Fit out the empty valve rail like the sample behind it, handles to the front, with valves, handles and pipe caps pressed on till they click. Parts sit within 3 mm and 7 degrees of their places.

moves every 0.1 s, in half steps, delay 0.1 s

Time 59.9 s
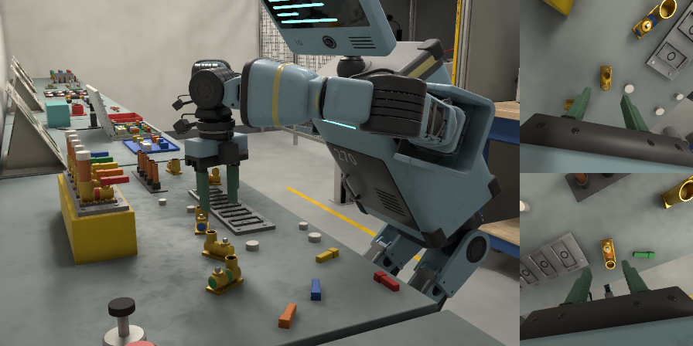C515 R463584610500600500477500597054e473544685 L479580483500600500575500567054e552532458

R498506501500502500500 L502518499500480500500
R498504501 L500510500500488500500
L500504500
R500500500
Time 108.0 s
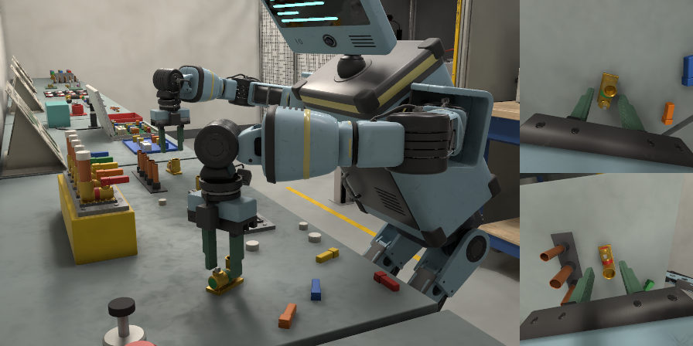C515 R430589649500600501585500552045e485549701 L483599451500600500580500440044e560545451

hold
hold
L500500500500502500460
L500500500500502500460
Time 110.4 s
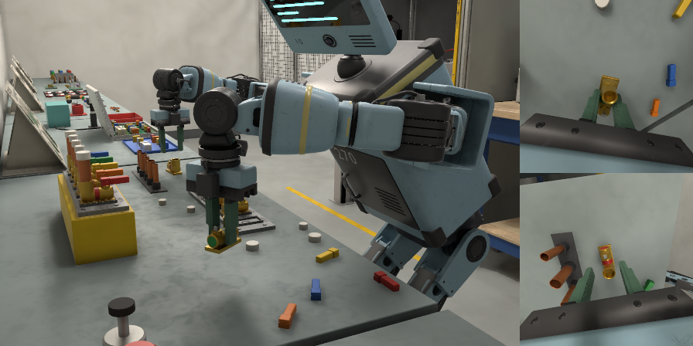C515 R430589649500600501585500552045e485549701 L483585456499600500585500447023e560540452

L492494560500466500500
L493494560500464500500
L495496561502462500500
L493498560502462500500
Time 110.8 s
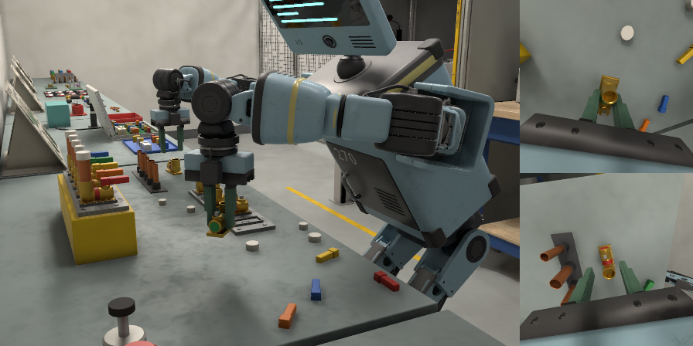C515 R430589649500600501585500552045e485549701 L481584468500600500596500472023e557538454

L493500560500462500500
L493500560500462500500e480488514
L493498560502462500500
L496498559502462500500
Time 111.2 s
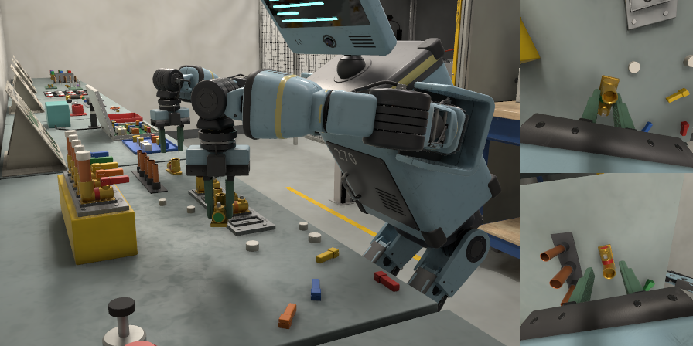C515 R430589649500600501585500552045e485549701 L480584482499600500600501500023e553536456

L496498559500464500500
L492498558500464500500
L492498560500462500500
L493498562500462500500e473486524
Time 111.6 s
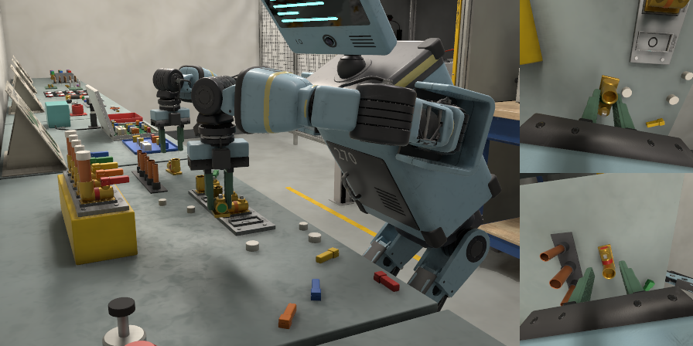C515 R430589649500600501585500552045e485549701 L478584495500600500596500528023e548535460

Re501496502 L493498560500462500500
L493498560502462500500
L493496560502462500500
L495502561500462498500
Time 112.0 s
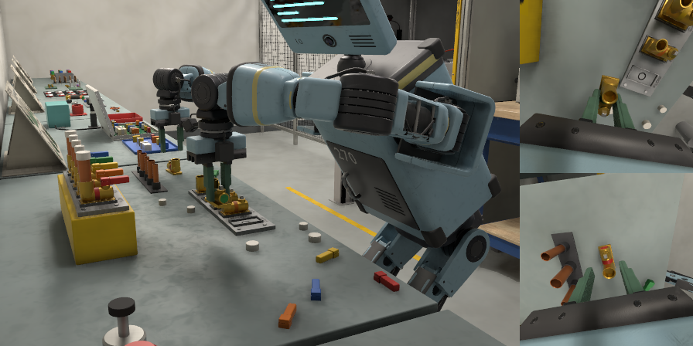C515 R430589649499600501585500552045e485548701 L477584508499600500584500555023e542531465

L493498560500462500500
L493496560500462500500
L493496560500464500500
L493498560500464500500
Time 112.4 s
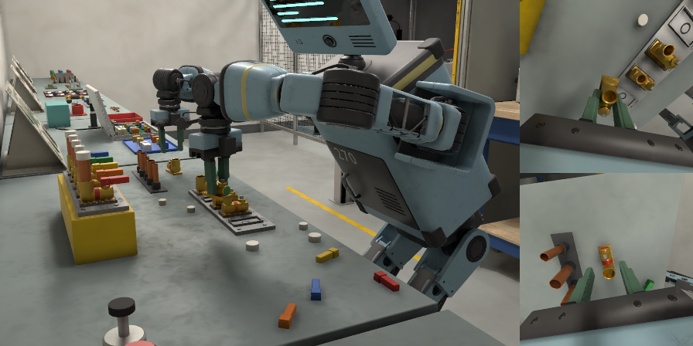C515 R430589649500600501585500552045e485548701 L475584521500600500565500576023e536530472

L494498558500462500500
L494498558502462500500
R500500500 L494498558501462502500
L494498558500462502500
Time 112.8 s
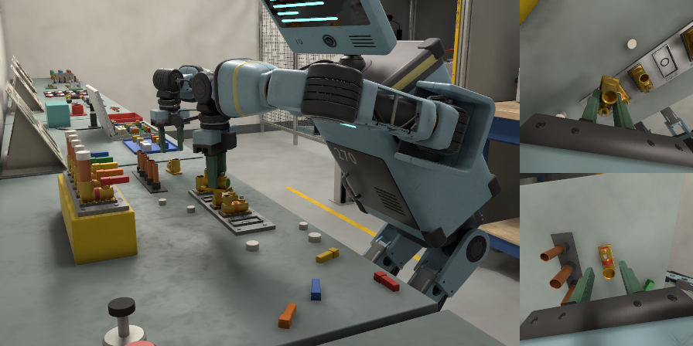C515 R430589649500600501585500552045e485548701 L474584533500600500544500590023e530528479

L493498560500462500500e476484546
L493498560500462500500
L493498560500462500500
L495498561500464500500
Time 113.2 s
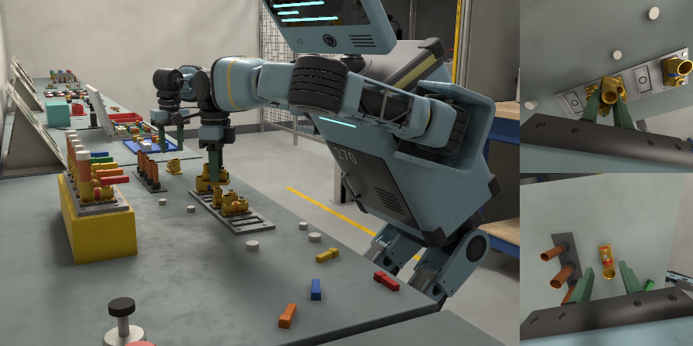C515 R430589649500600501585500552045e485548701 L473584547500600500513500599023e525525489

L495498561500464500500
L494498558502462500500
L493502554502462500500
L492508550500464500500
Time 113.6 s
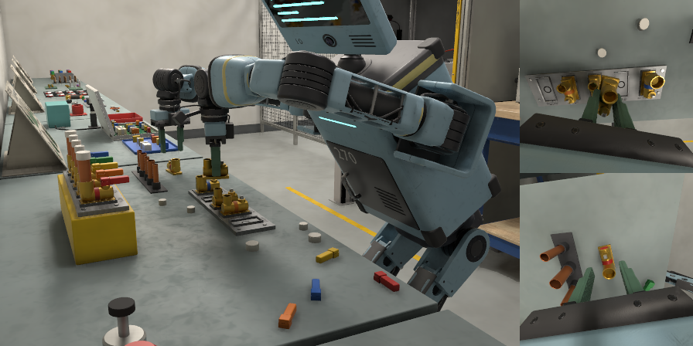C515 R430589649500600501585500552045e485548701 L471584560500600500484499599023e521524499

L494520542500468500500
L497528530500474500500
L499532514500482500500
L501532506500488500500
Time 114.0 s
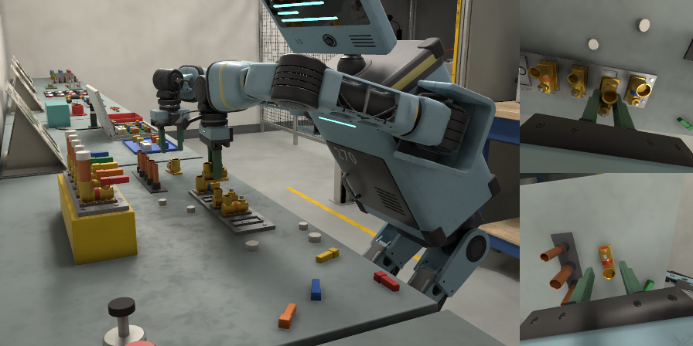C515 R430589649500600501585500552045e485548701 L470588568500600500464500593023e518526507

L501528502
L502524500500498500500
L500518500
L500512500
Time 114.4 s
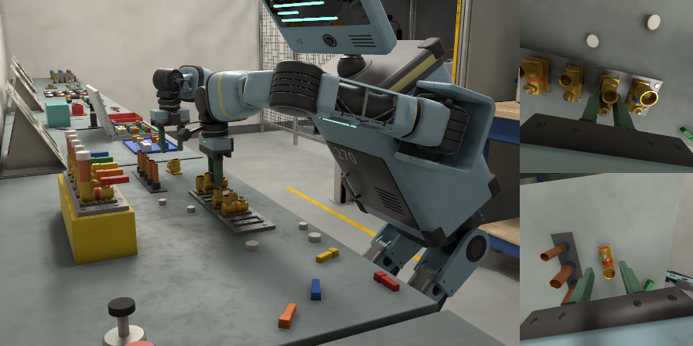C515 R430589649500600501585500552045e485548701 L470596569500600500459500591023e517529508

L500508500
L500504500
hold
hold
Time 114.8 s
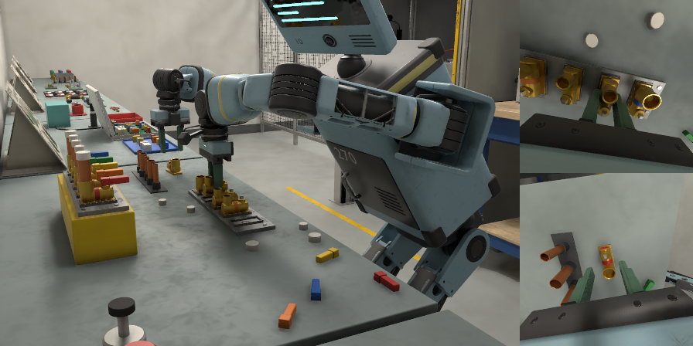C515 R430589649500600501585500552045e485548701 L470597569500600500459500591023e517530508

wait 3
L502502500
L504506501
L502510500
L500508500
hold
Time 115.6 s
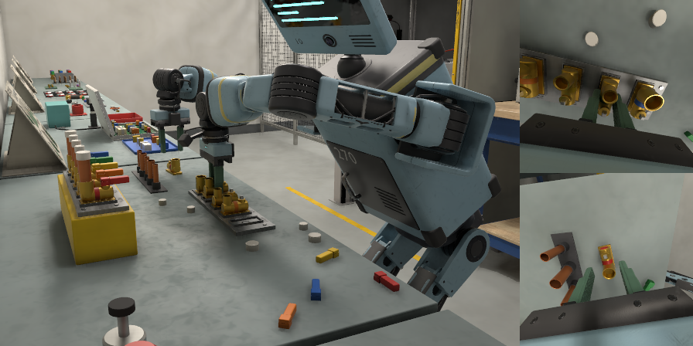C515 R430589649500600501585500552045e485548701 L471599569500600500459500591023e516530508

hold
L502498500
hold
L500500500
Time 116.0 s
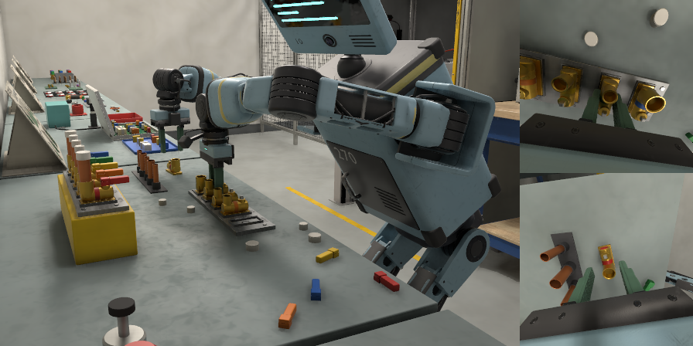C515 R430589649500600501585500552045e485548701 L471600569500600500459500591023e516531508

L500504500
L500510500
L500512500
L500512500
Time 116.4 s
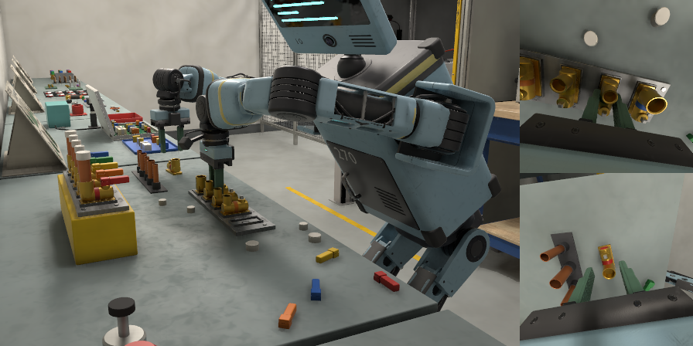C515 R430589649500600501585500552045e485548701 L471601569500600500459500591023e516531508

L500514500
L500516500
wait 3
L500518500
hold
hold
L500516500
hold
hold
L500504500
L500508500
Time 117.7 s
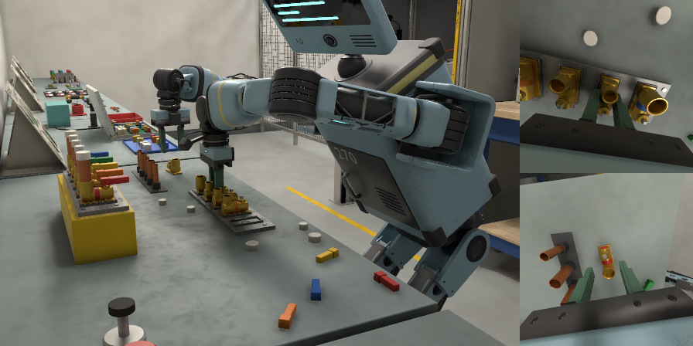C515 R430589649499600501585500552045e485548701 L471601569500600500459500591023e516532508

L500506500
L500502500
L500498500
L502496500
hold
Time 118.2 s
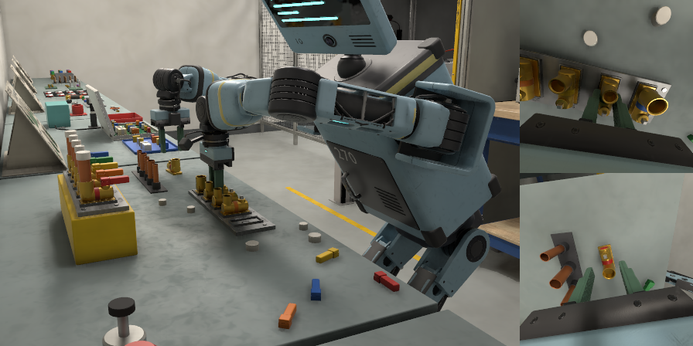C515 R430589649500600501585500552045e485548701 L471601569500600500459500591023e516532508

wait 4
L500496500500500500521
hold
hold
hold
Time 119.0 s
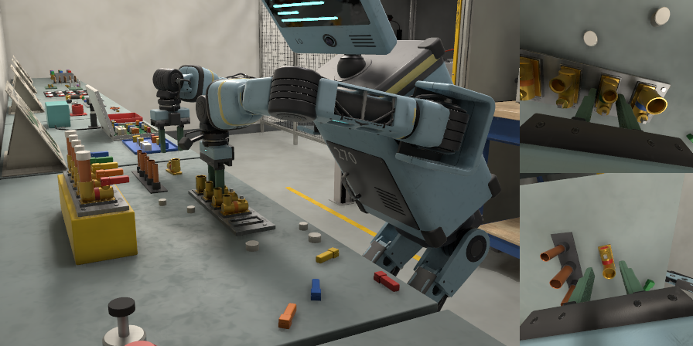C515 R430589649500600501585500552045e485548701 L471600569500600500459500591043e516531508

hold
L500498500
L500494500
L500490500
L500484500
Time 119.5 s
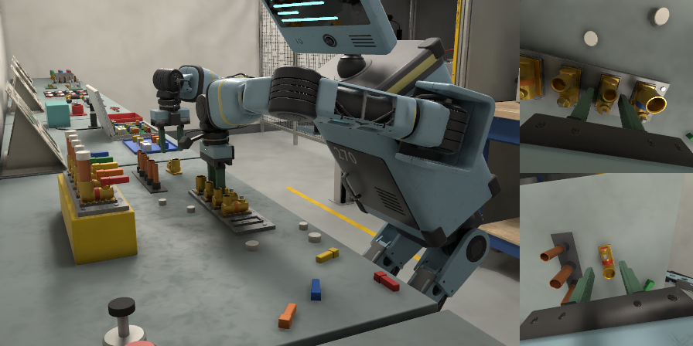C515 R430589649500600501585500552045e485548701 L471600569500600500459500591044e516531508

L500480500
L500476500
L500474500
L502468499
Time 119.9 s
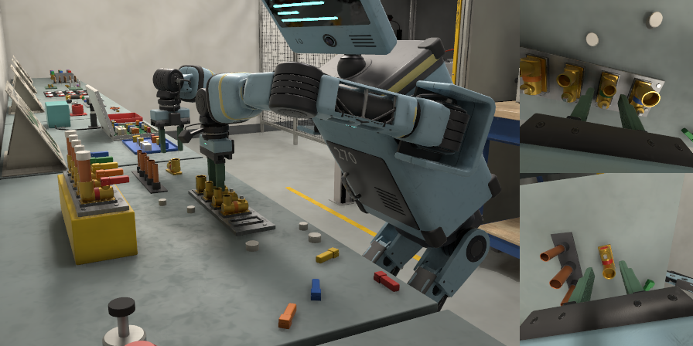C515 R430589649500600501585500552045e485548701 L471596569500600500459500591044e517529508

L504464493
L510466484500502500500
L519474474500506500500
L527482465500512500503
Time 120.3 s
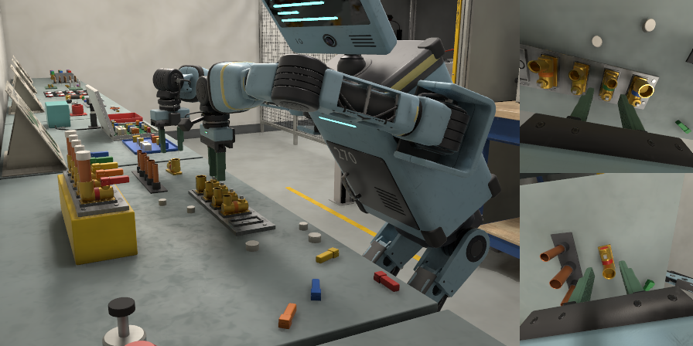C515 R430589649500600501585500552045e485548701 L472588567500600500459500591044e518525506

L530492460500520500500
L531498456500526500497
L531500456500530500500
L531500456498534500500
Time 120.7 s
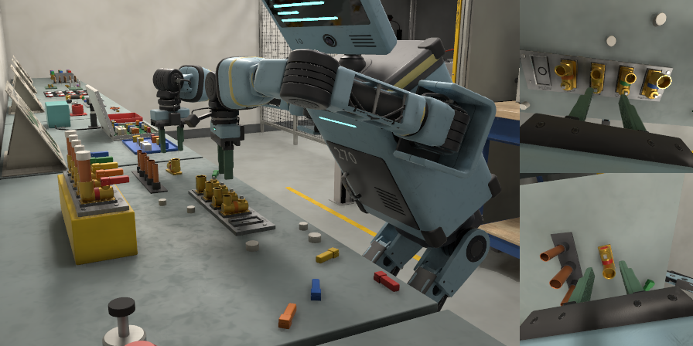C515 R430589649500600501585500552045e485548701 L477586560499600500470500595047e523523496

L531502456498538500500
L531502456500538498500
L531500456500536498500
L531498456500536500500e529500458
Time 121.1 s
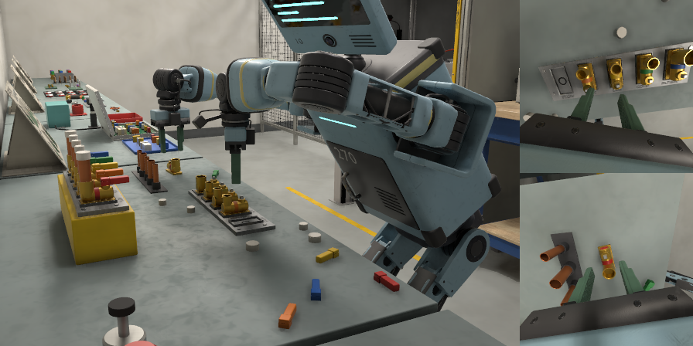C515 R430589649500600501585500552045e485548701 L485586549499600500500500600043e528525485

L531500458500536500503
L531500458498538500500
L531502458498538500496
L531500458500536500500
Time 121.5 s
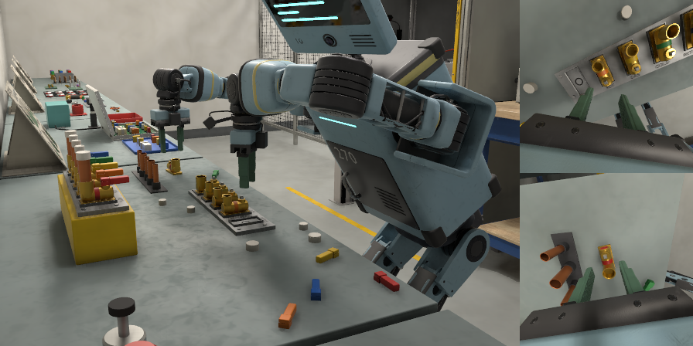C515 R430589649500600501585500552045e485548701 L492586540499600500528500596046e534525476

L531500456500536498500
L531500456500536498500
L531500458500536500500
L531500458498538500500e539504466
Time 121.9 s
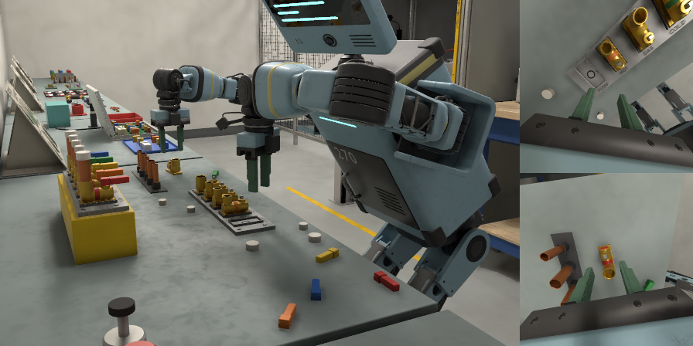C515 R430589649500600501585500552045e485548701 L498586531500600500550500587041e542528466

L529500456498538500500
L529500456500536500503
L531500456500536498500
L531500456500538498495
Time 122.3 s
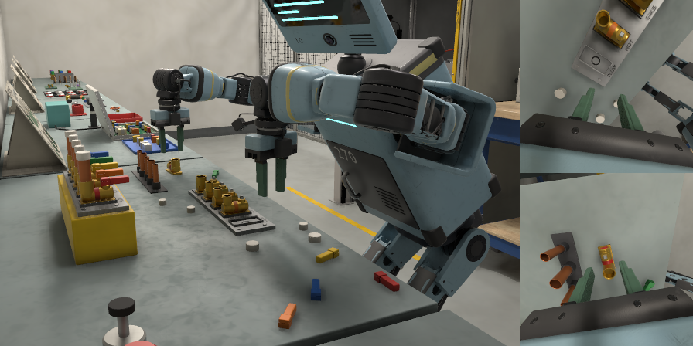C515 R430589649500600501585500552045e485548701 L505586521499600500575501566044e552530459

L529500456500538500500
L531500458500536500500
L531500458498536500500
L531500456498536500500e550506479
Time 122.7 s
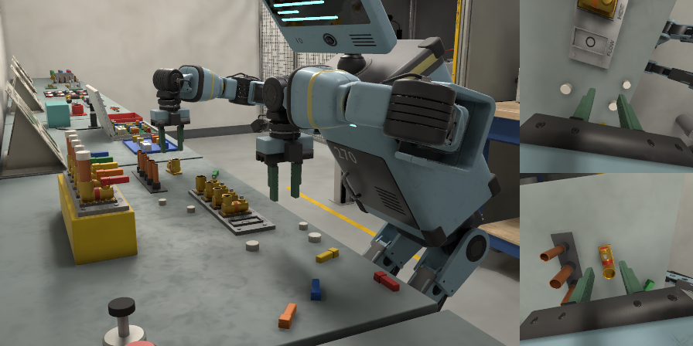C515 R430589649500600501585500552045e485548701 L512586511499600500590500543039e562534452

L531498456500538500500
L531498456500538500500
L533502459500536498500
L531502458500536498503
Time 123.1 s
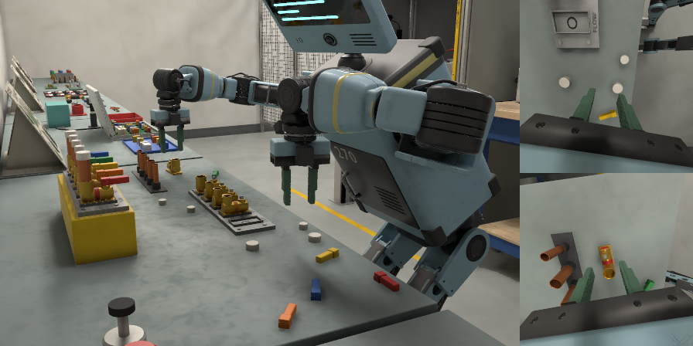C515 R430589649500600501585500552045e485548701 L519586502499600500599501515039e574536447

L531500456498538500500
L533500457498538500496
L530500460500536500500
L528502462500536500500
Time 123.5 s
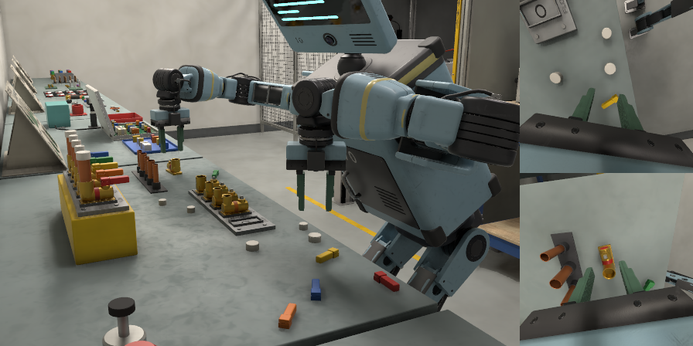C515 R430589649500600501585500552045e485548701 L526586492500600500599500487038e586540445

L525504465500538500500
L522510470500538500500
L516516477498536500500
L510520486498536500503
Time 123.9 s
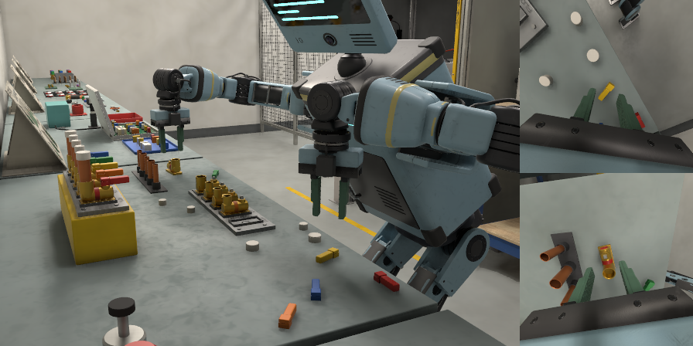C515 R430589649500600501585500552045e485548701 L531587485499600500593501463038e597543444

L504522493500536500500
L500520498500532500495
L498516500500524500500
L498512500500518500500
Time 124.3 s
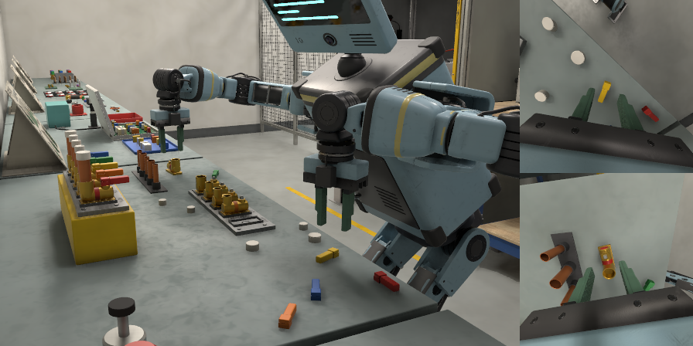C515 R430589649500600501585500552045e485548701 L533592483499600500578500437039e599546444

L500508500500512500500
L502504500500506500500
hold
hold
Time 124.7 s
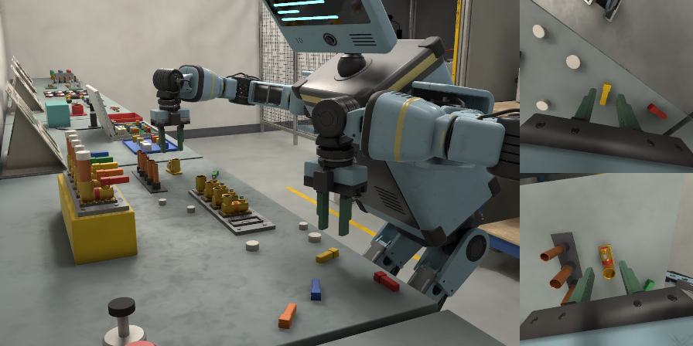C515 R430589649500600501585500552045e485548701 L533593483499600500572500430037e599546444

hold
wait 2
R500528500498500500503
R500554500
R500566500
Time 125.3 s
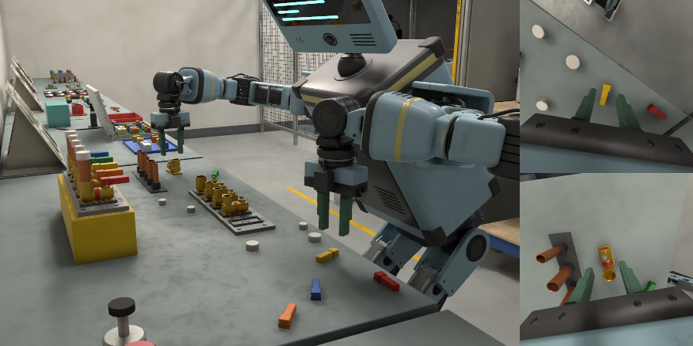C515 R430591649500600500585500552045e485548701 L533593483499600500572501430037e599546444

R502560500500502500496
R502538500
hold
hold
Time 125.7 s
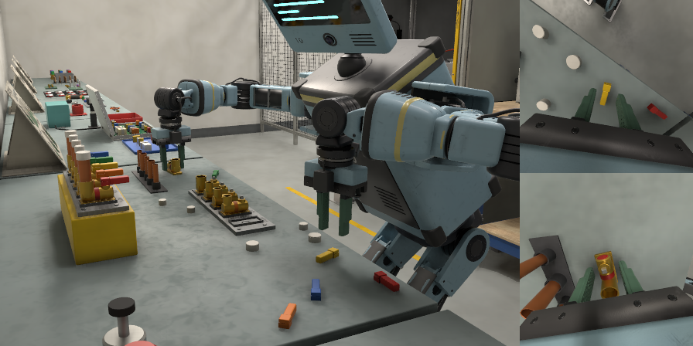C515 R430603649500600500586500551044e486551702 L533593483499600500572501430037e599546444

R500500500498500500460
R500500500498500500460
R500500500500500500470
hold
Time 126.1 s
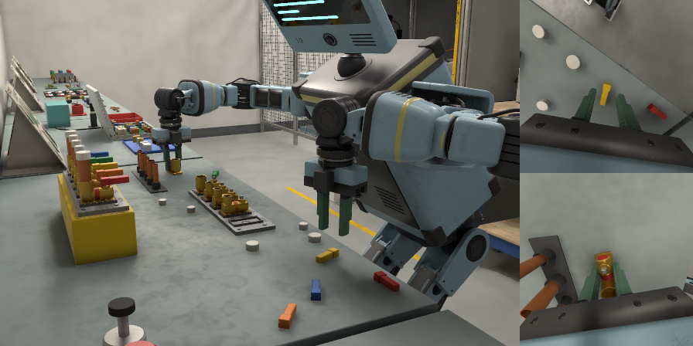C515 R430603649500600499586500551023e486552702 L533593483499600500572501430037e599546444

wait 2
R500494500
R500488500
R499476498
R500464498 L500500500
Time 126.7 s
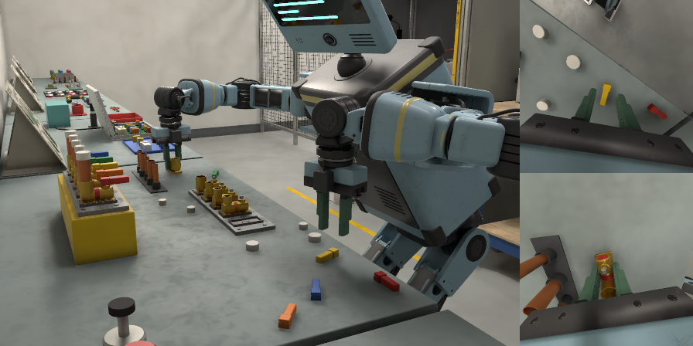C515 R430602649500600500586500551023e486551702 L533593483499600500572500430037e599546444

R502448500
R503438497
R509436482500506500500
R520440462500514500500
